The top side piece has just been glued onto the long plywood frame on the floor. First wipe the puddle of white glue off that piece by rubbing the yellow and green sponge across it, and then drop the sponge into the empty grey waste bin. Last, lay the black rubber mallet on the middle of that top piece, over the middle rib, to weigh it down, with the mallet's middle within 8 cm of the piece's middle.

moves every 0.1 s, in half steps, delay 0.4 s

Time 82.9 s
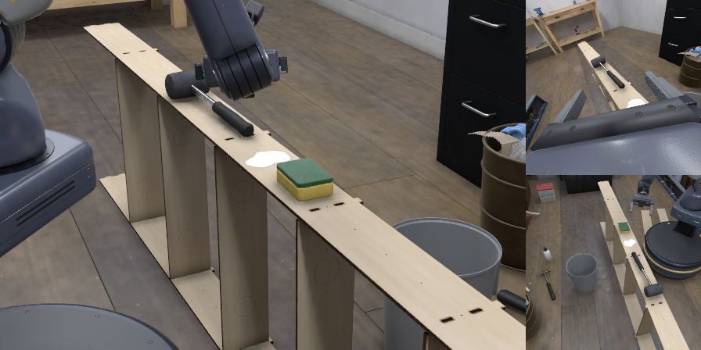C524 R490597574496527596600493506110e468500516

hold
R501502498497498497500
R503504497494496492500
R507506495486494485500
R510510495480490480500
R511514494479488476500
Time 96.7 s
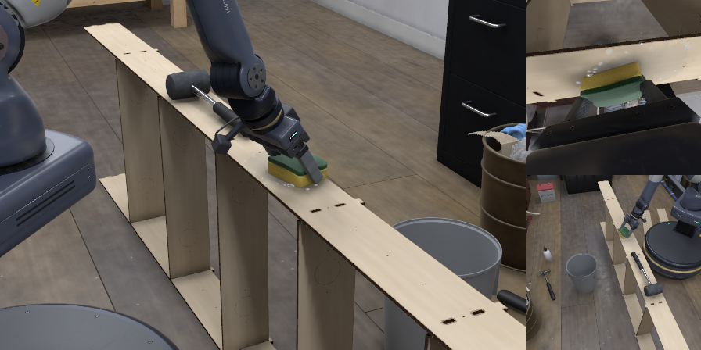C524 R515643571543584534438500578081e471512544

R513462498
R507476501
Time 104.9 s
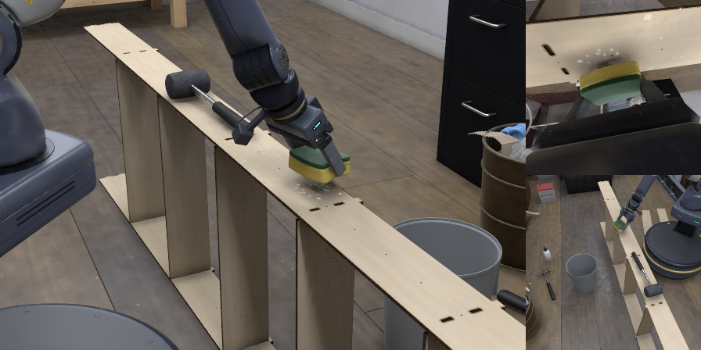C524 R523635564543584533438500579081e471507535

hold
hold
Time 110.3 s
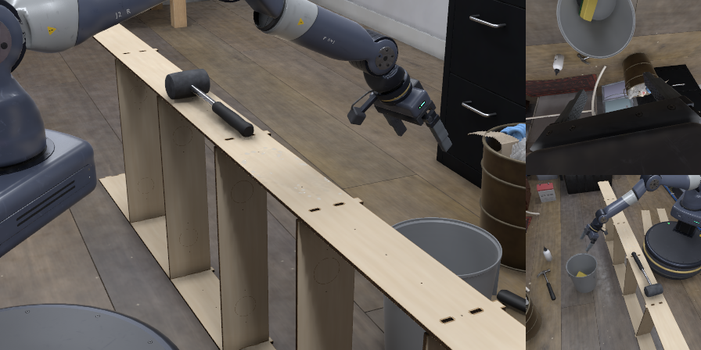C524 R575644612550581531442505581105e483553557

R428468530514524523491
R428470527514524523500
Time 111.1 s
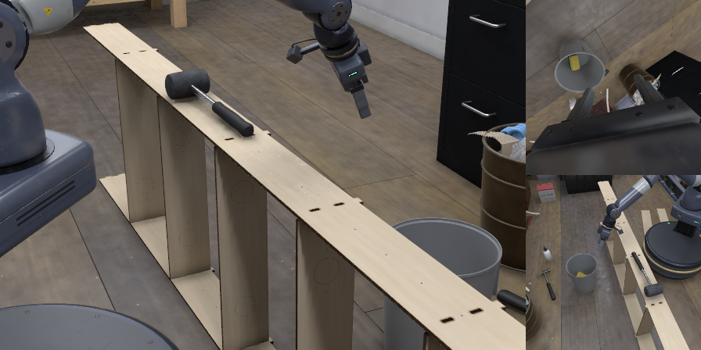C524 R542629626530588537481467592075e472529562

R425490530511524523490
R421494532511524523500
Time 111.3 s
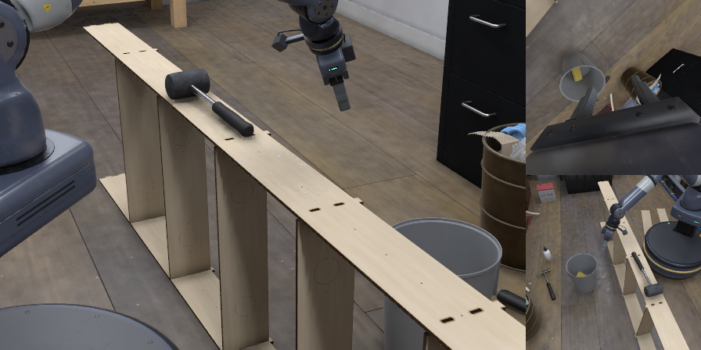C524 R534627630526588539492461592066e468525563

R424496532511524523490
R421498532510524525500
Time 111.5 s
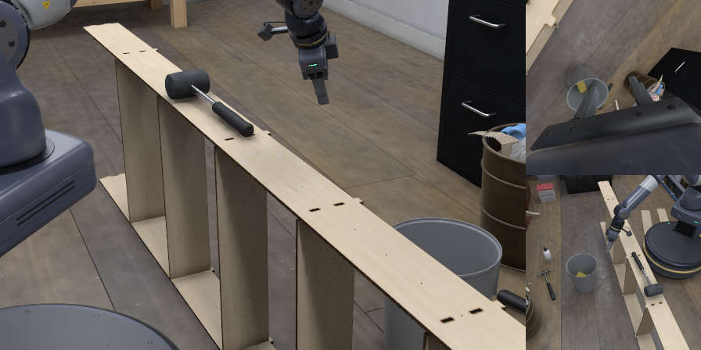C524 R528626633523588541502458591057e465522565

R423500531509524524500
R424502532509526524500
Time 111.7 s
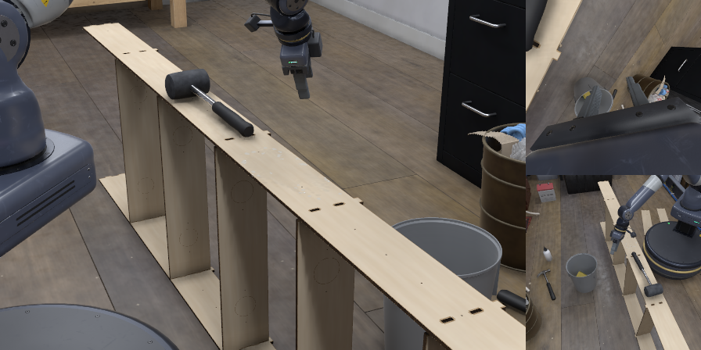C524 R517625638518588543517454587047e462519566

R424504532507526525500
R423506531507526525500
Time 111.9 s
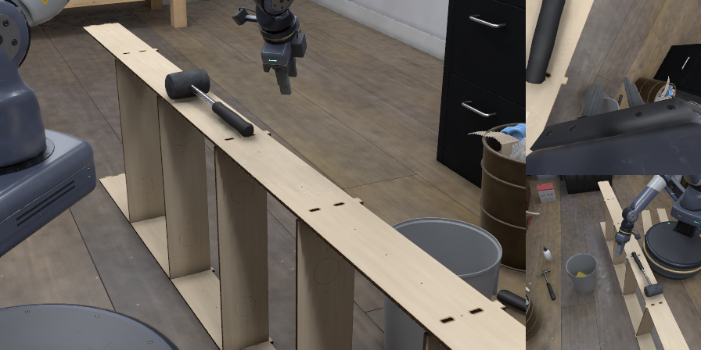C524 R511625641515588545526452584039e459518568

R423504531507524522500
R423504531506524524500
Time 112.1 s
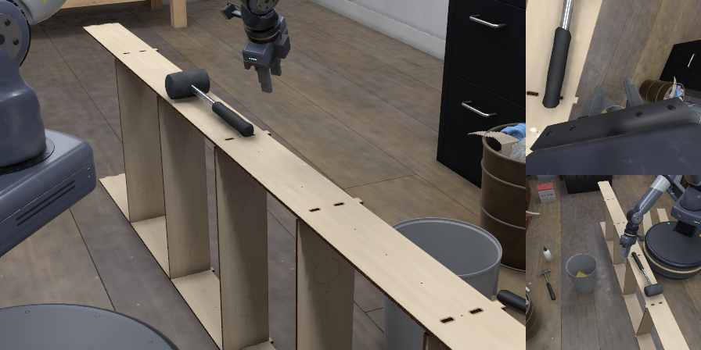C524 R501625645511587547541453578038e455516570

R424504532506526524500
R430504529506526521500
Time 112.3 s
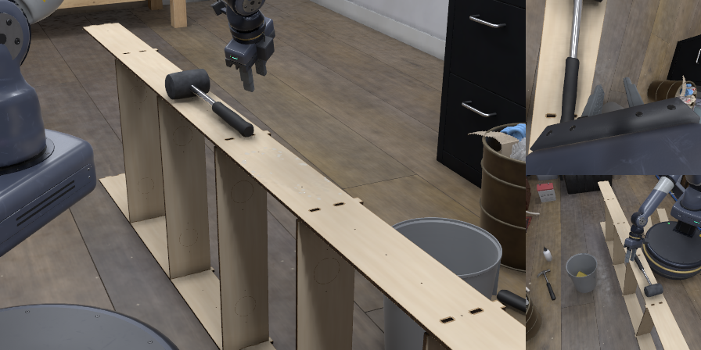C524 R492626649508587549554455571038e452516572

R434504527506522521500
R446502522504518517500
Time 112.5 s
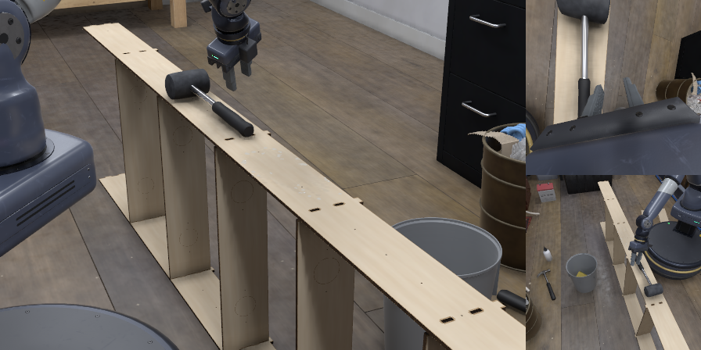C524 R484626653505586551564458565038e449516574

R461502514502512513500
R481500507
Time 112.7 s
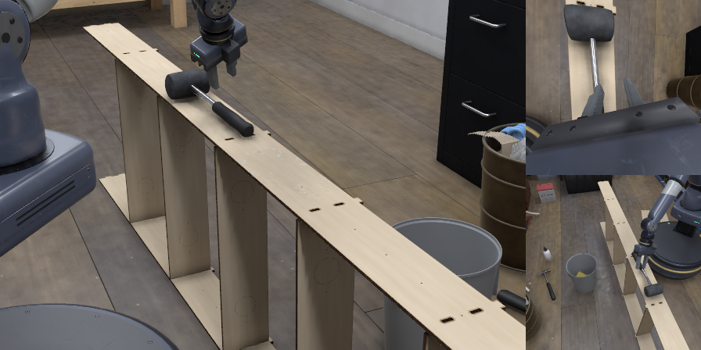C524 R475627657502585552574463557038e445515577

R493498502502502501500
hold
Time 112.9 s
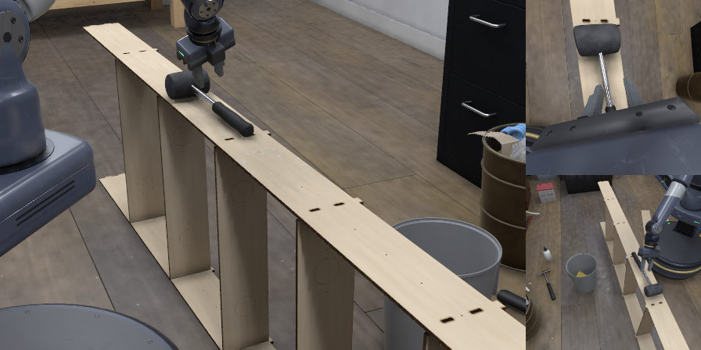C524 R469628660500584554581468550038e442516578

R501498498
hold
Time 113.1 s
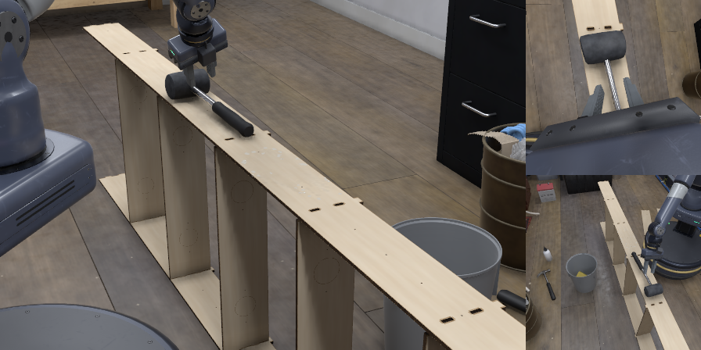C524 R466628661500584554583470547038e440516580

hold
R501498498
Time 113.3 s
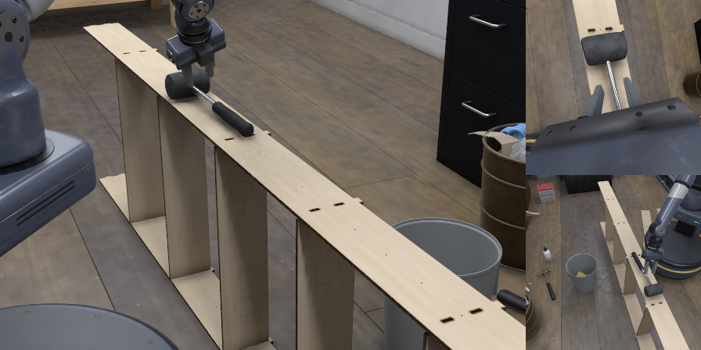C524 R465628662499584555584471546038e440516580

hold
R501500498
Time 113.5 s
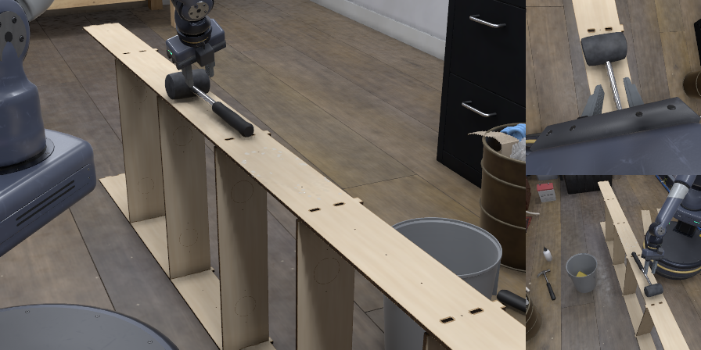C524 R465628662500584555584470546038e440516580

hold
hold
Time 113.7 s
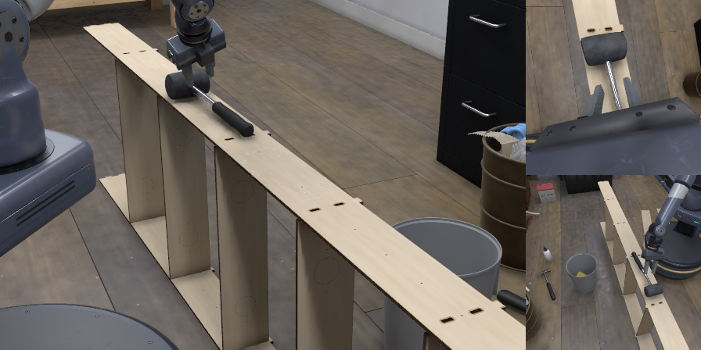C524 R465628662500584555584470546038e440516580

hold
R498516506
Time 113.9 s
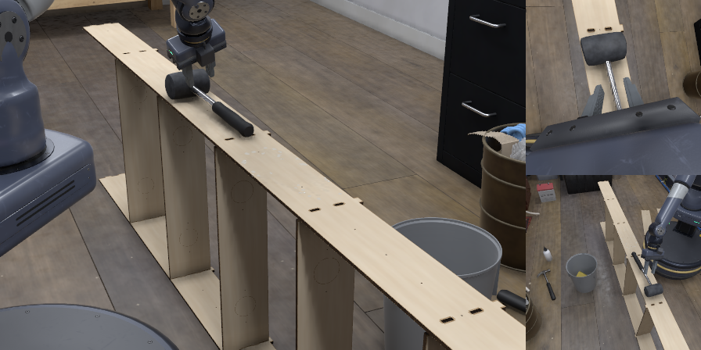C524 R465628662500584555584470546038e440516580

R494534516500498500500
R492544522
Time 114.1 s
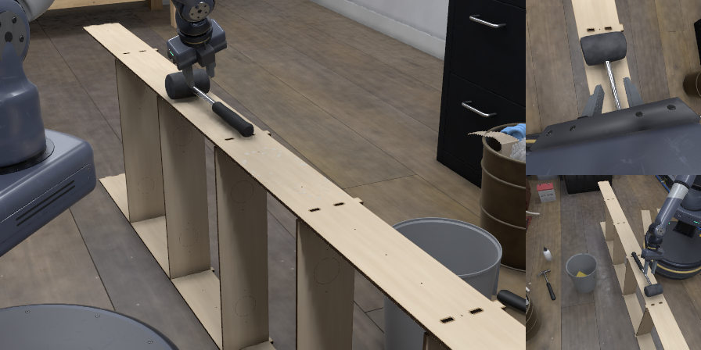C524 R465628662500584555584470546038e440516580

R494540522
R497536521
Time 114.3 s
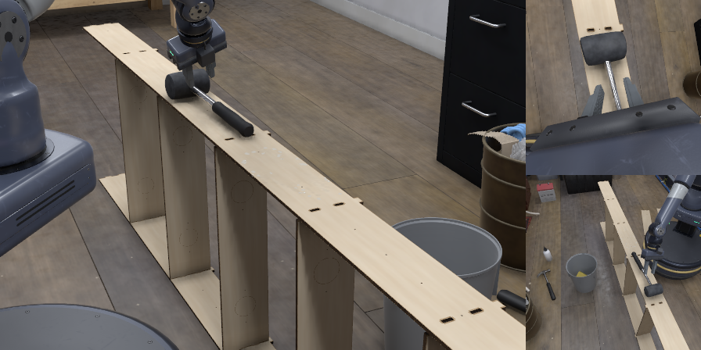C524 R465629662500583555584470546038e440516580

R498526517
R499514510
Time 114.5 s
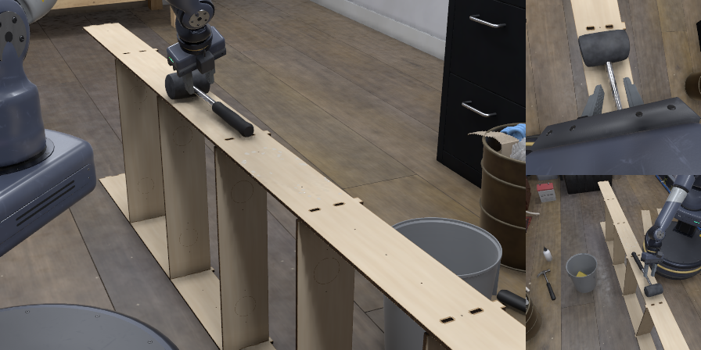C524 R465633664499584555584471546038e441520582

hold
hold
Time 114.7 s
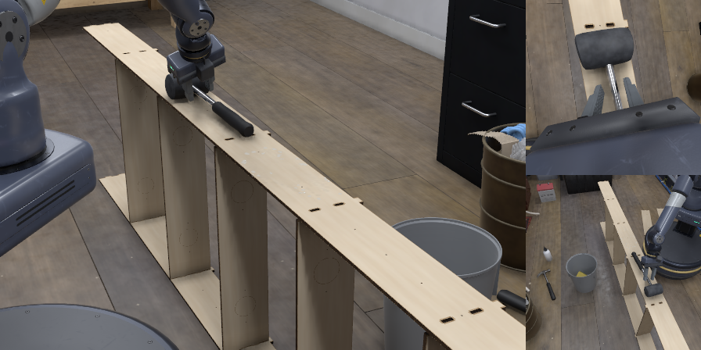C524 R464638667499584555584471546038e441524585

R498498499500500500462
hold
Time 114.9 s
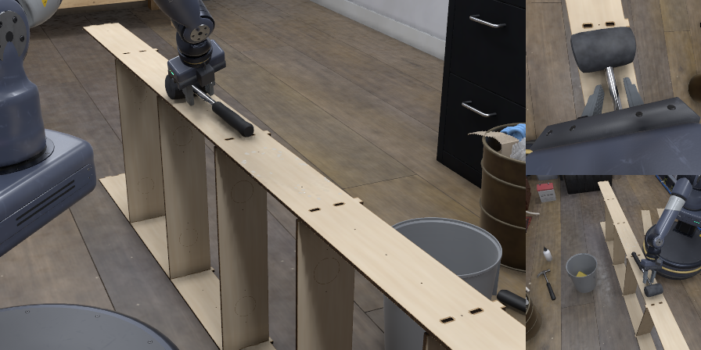C524 R464641668499584555583471547038e441527587

R500498500
hold
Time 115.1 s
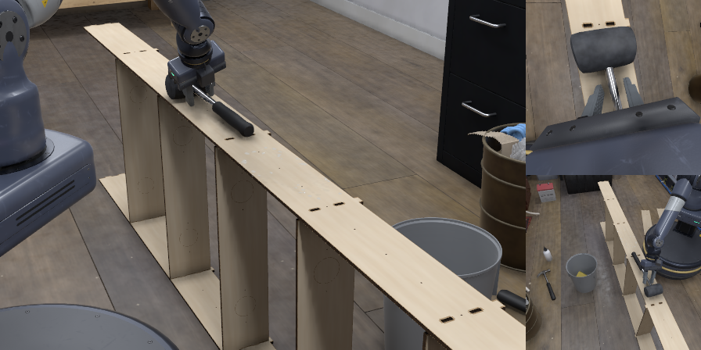C524 R464641669499584555584471546038e441528587

hold
R500500497
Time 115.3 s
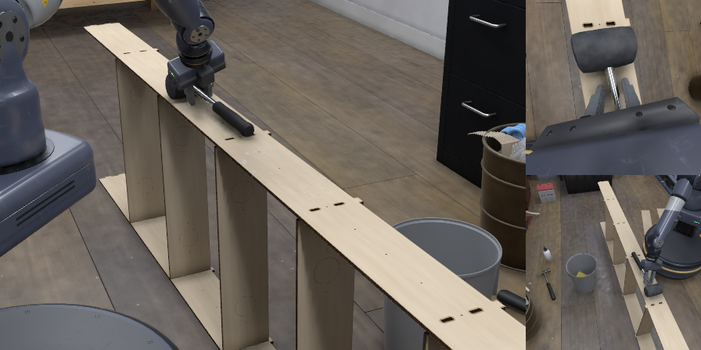C524 R464641669499584555584471547028e441528587

R500498497
R501488498
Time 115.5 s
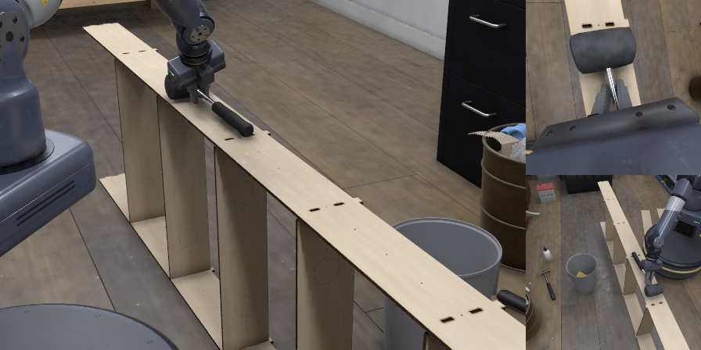C524 R464641669499584555584471547016e441528587

R501476498
R503462497
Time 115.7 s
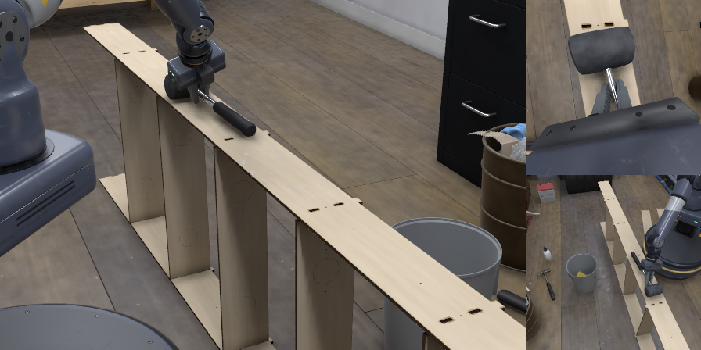C524 R464641669499584555584471546015e441528587

R504460490
R509464484
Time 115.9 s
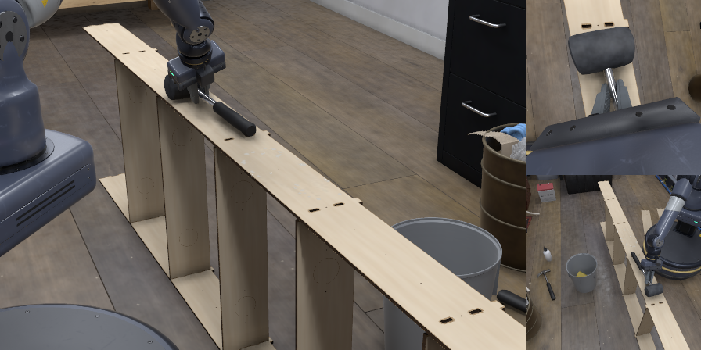C524 R464641669499584555584471546014e441528587

R510472482
R505484488
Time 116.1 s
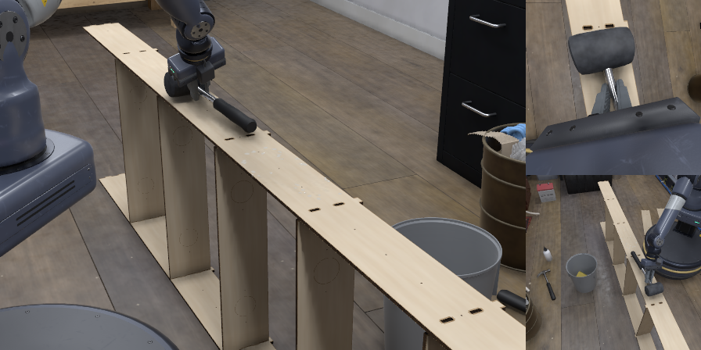C524 R464638668499584554583471547014e441527586

hold
hold
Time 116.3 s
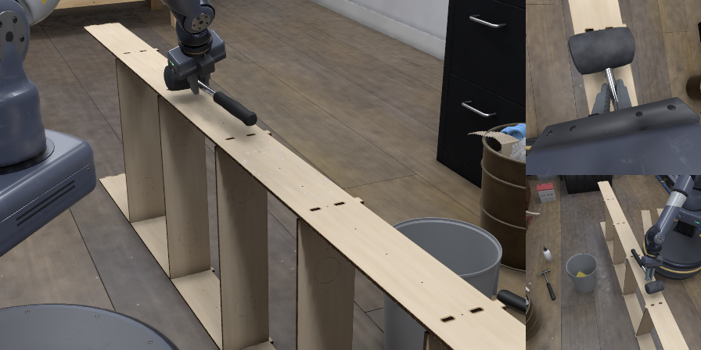C524 R465634667499584554583471547014e440523585

hold
hold
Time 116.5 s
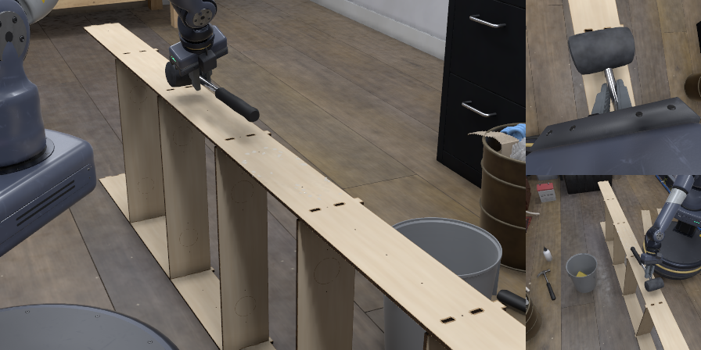C524 R465633666499584555583471547014e441521583

R501494496
R509494484
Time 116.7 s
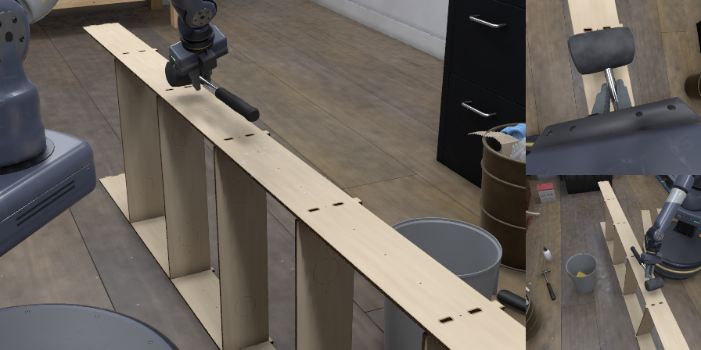C524 R465632665499584554583471547014e441521583

R518494468502502501500
R528494444502504501500
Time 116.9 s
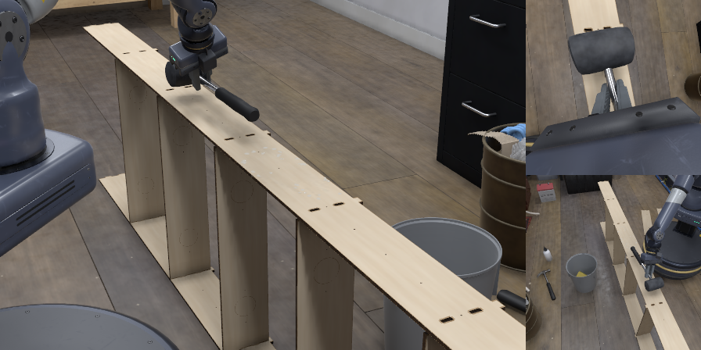C524 R465632665499584555583471547014e441521583

R534494428500504500500
R540494418500504500500
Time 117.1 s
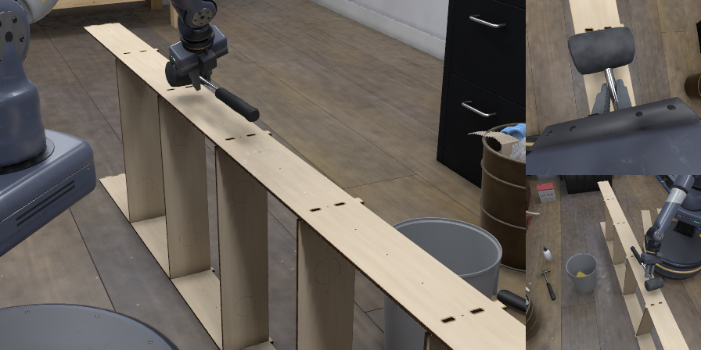C524 R466632665499584555583471547014e441520583

R544496414500506500500
R543504415500506500500
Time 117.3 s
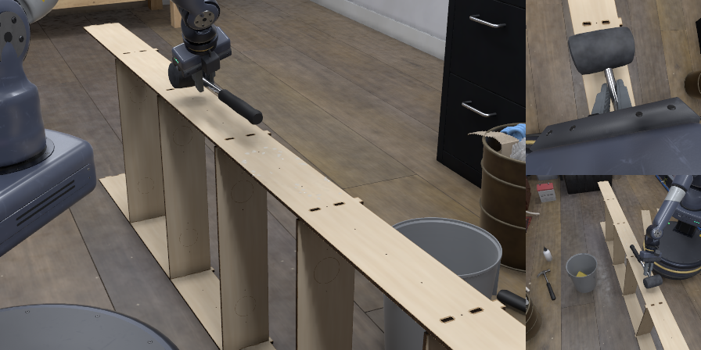C524 R468632660499584555584471546014e442519581

R538514424500504500500
R524526449
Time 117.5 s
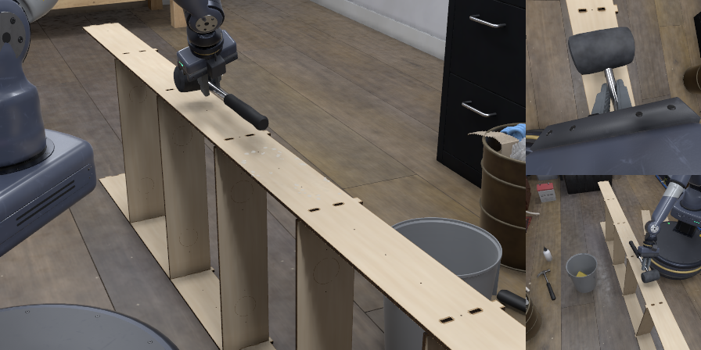C524 R472632652500584555585471544014e445516578

R511534472
R504530490
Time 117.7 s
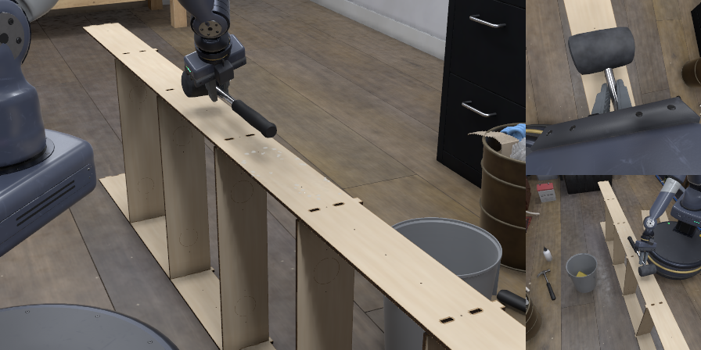C524 R477632642502584555586471542014e448513573

R500518497
R498506499
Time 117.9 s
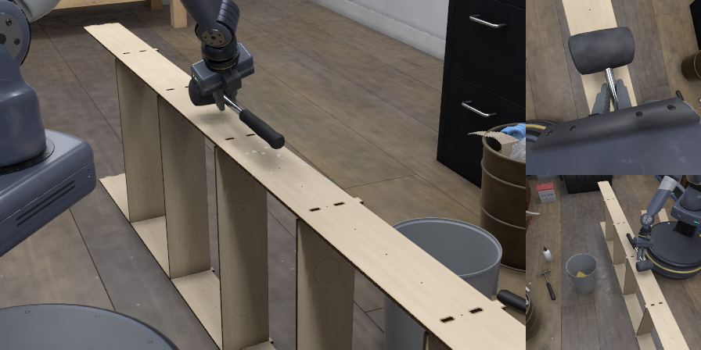C524 R481634635502584555586471541014e452513570

hold
hold
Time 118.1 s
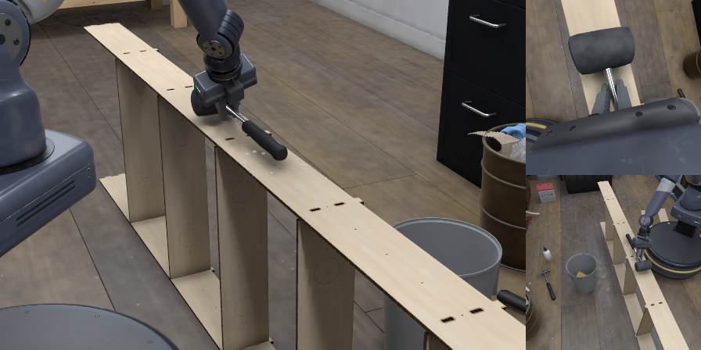C524 R481639633502584555586471541014e454515570

hold
hold
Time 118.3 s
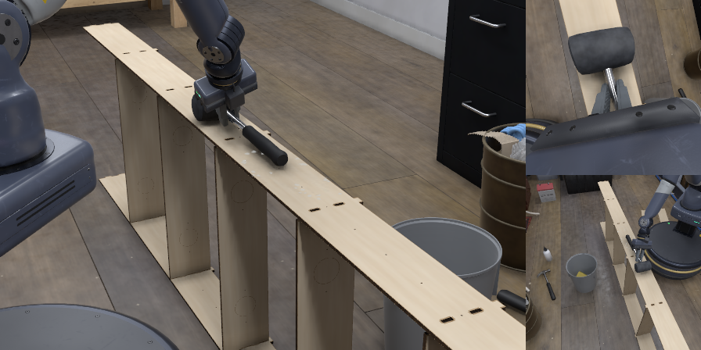C524 R481641633502584555586471541014e455517571

hold
hold
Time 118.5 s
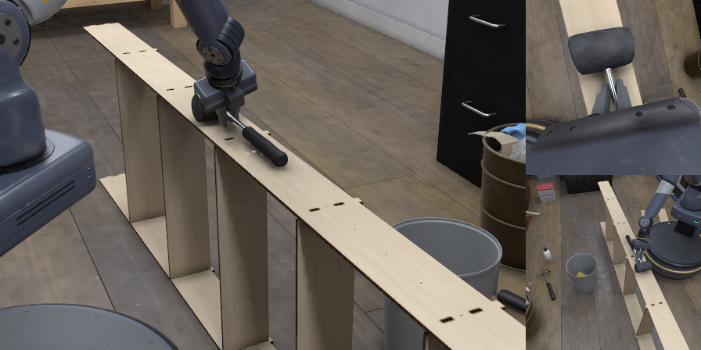C524 R481641633502584555586471541014e455517571

R499498502500500500524
hold
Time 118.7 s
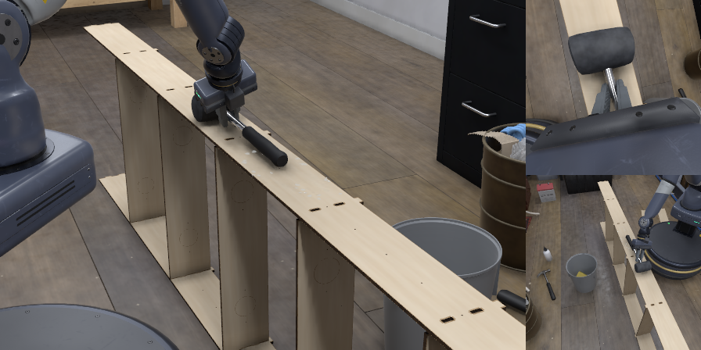C524 R481641633502584555586471541014e455517571

hold
hold
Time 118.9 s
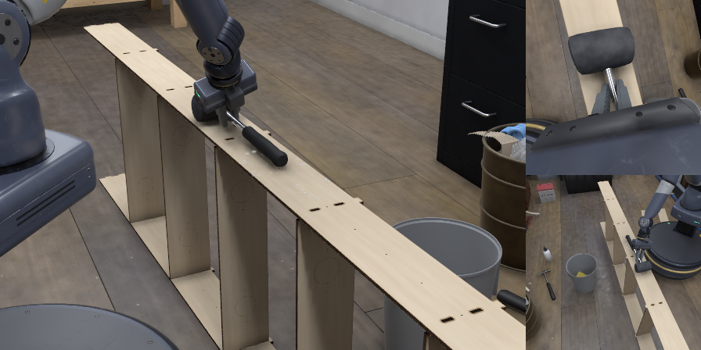C524 R481641633502584555586471541014e455517571

hold
hold
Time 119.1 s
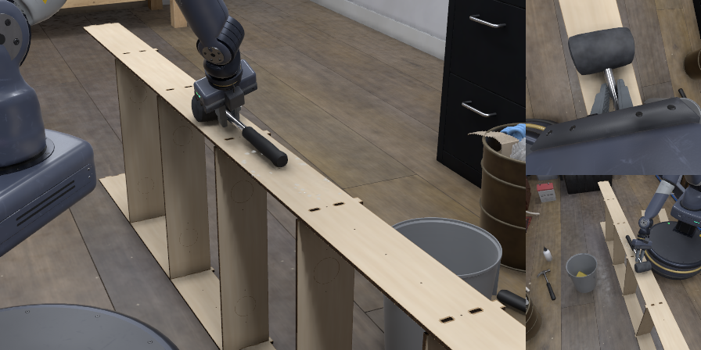C524 R481641633502584554586471541021e455517571

R499490492500500500510
R499474483
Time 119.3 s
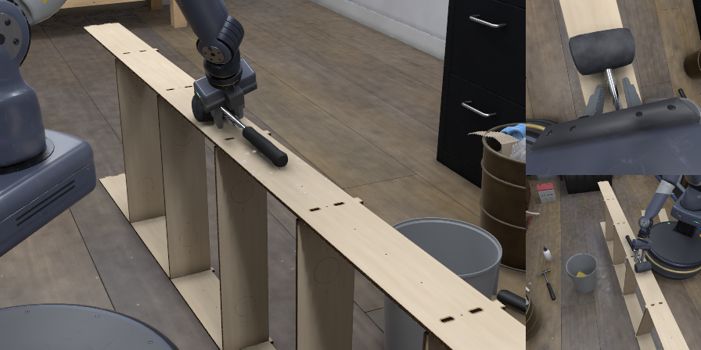C524 R481641633502584554586471541038e455517571

R500450476500500500540
R500424473500500500540
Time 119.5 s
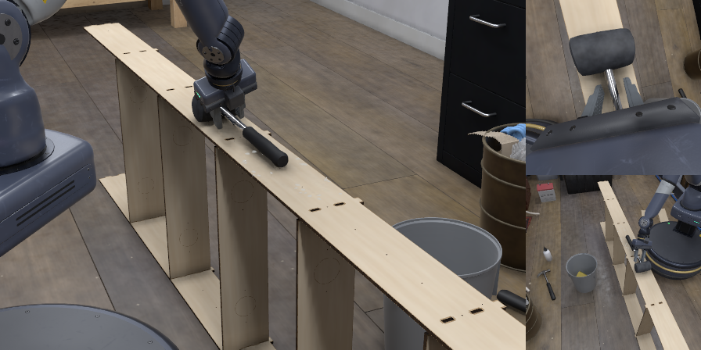C524 R481641633502584555586471541038e455517571

R500408476500500500540
R499402483500500500540
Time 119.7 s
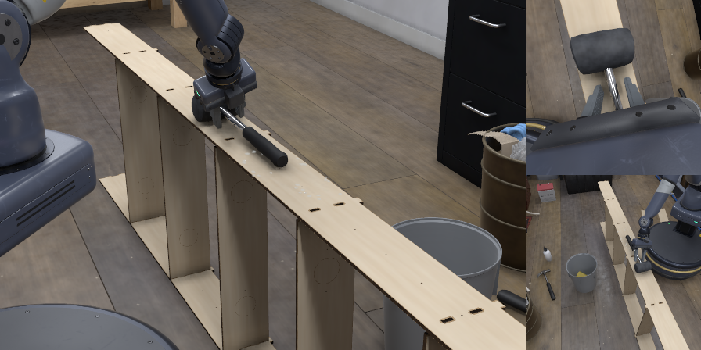C524 R481639632502584554586471541045e455516570

R499414492500500500535
R500434497
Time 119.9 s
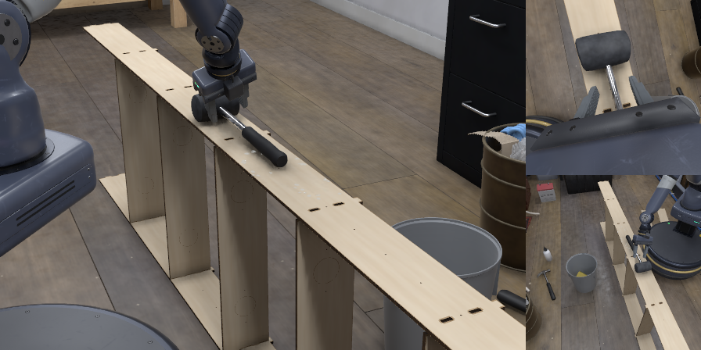C524 R481633629502584554586471541062e454512567

R500460497
hold
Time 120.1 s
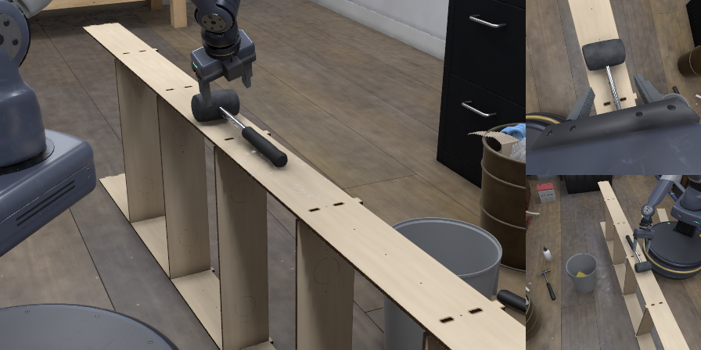C524 R481623627503584555586471541080e450504562

hold
hold
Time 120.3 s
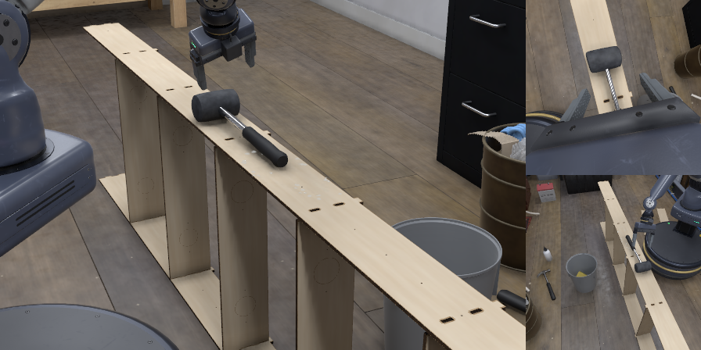C524 R481615626503584555586470541093e446498557

hold
hold
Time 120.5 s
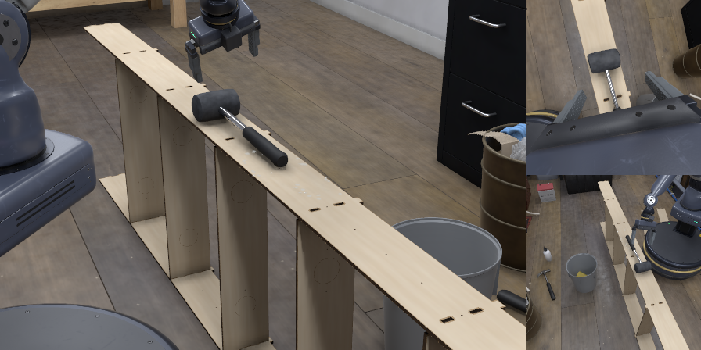C524 R481611626503584555586471541110e444496555

hold
hold
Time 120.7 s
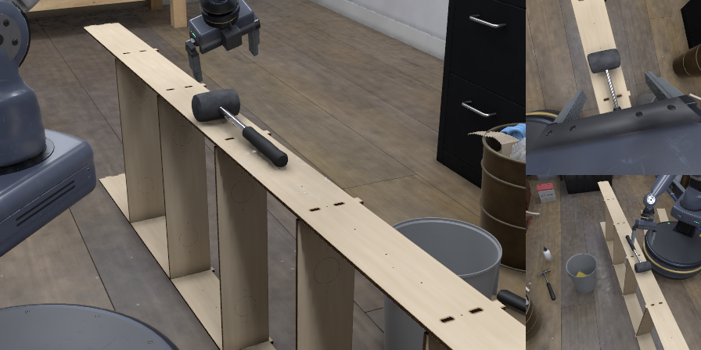C524 R481610626502584555586471541110e444495555

hold
hold
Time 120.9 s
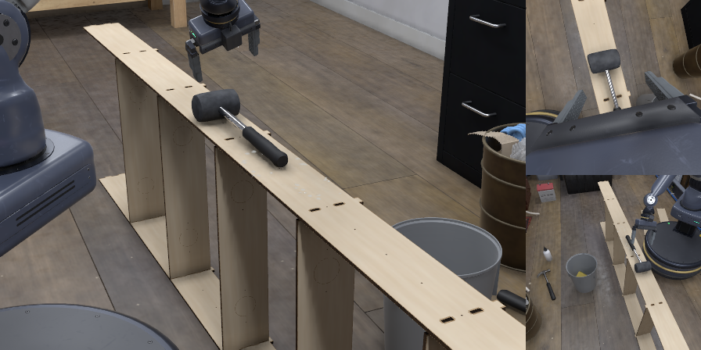C524 R481610626502584555586471541110e444496555

hold
hold
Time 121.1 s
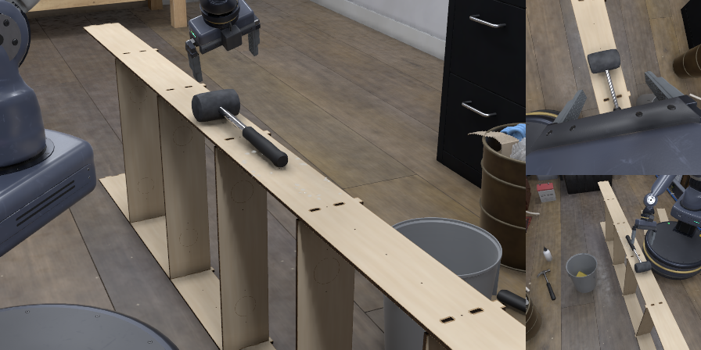C524 R481610626502584555586471541110e444496555

hold
hold
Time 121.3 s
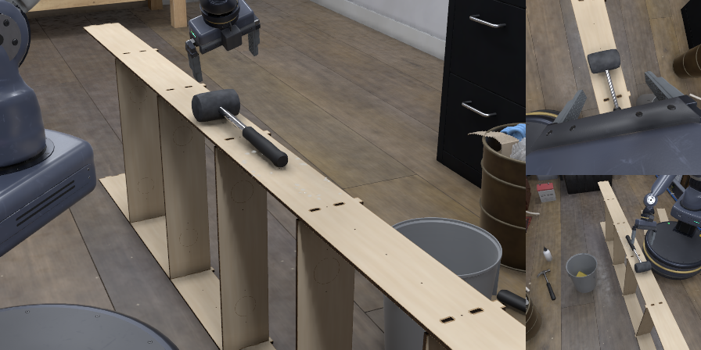C524 R481610626502584555586471541110e444496555

hold
hold
